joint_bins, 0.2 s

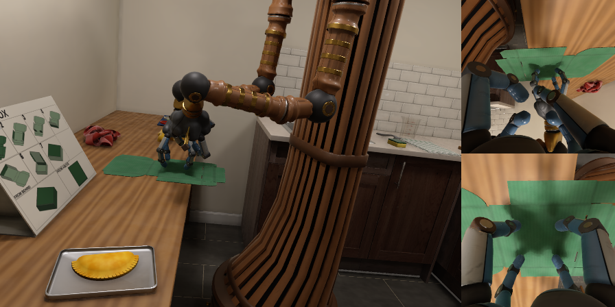R joints -24 -1 4 93 0 -92 -99, 502 -88 876, 0 0 -100, -49 87 0, 100, tips 0 -60 179, 60 0 179, 0 59 179, -59 0 179. L joints -69 -1 71 99 41 -105 -145, 502 89 992, -12 -63 -77, 85 33 -40, 15, tips 0 0 178, 34 0 132, 0 -34 132, -34 0 132. Torso joints 657. Camera 733 1163 1297, -33 -90 -28, -94 30 13

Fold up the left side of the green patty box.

128 128 128 128 128 128 128 130 128 128 128 128 128 128 128 128 128 128 128 128 153 124 105 127 127 135 138 19 128 128 128 128 128 128 128 128 128 128 128 128 128
